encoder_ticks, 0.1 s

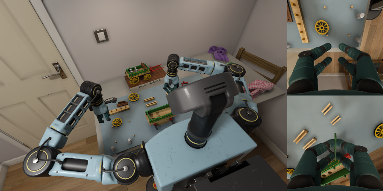R joints 91 39 -83 97 -86 98 8, 479 -139 942, -3 2 -100, -63 -77 1, 0, tips 19 -5 130, 19 7 130, -19 7 131, -19 -6 130. L joints 113 73 -98 118 -78 99 -136, 402 297 985, 0 0 -100, -100 2 0, 15, tips 19 15 131, 19 -16 131, -19 -16 131, -19 16 131. Torso joints 625. Base. Camera -100 190 1629, 66 -16 -74, -33 -94 -8
3086,2487,1105,3149,1068,3159,2138,0,19,-5,130,19,7,130,-19,7,131,-19,-6,130,3330,2880,938,3392,1166,3178,504,15,19,15,131,19,-16,131,-19,-16,131,-19,16,131,625,0,0,2048

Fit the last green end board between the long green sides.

3099,2492,1117,3253,1116,3184,1981,0,19,23,109,19,-34,92,-19,-36,91,-19,35,93,3328,2881,936,3393,1163,3175,504,15,19,16,131,19,-16,131,-19,-16,131,-19,16,131,627,0,0,2048
